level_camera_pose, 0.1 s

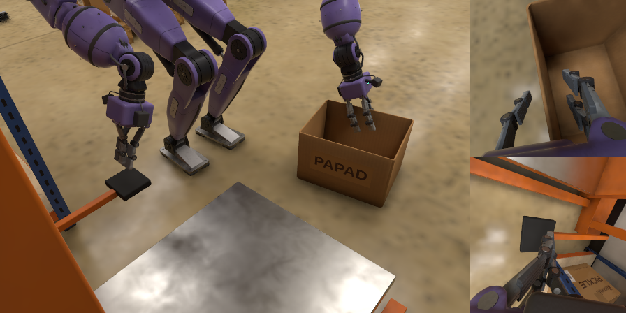R -337 583 746, -29 91 -30, -63 -42 -65, 0. L 420 720 1065, 35 91 -24, -55 0 -83, 70. Camera 873, -4 62 78, 100 7 0
R416646436471591470437458435000 L605680516535591476445500417070

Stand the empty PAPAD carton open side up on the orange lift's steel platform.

R416646437 L605680516535591476445500417030
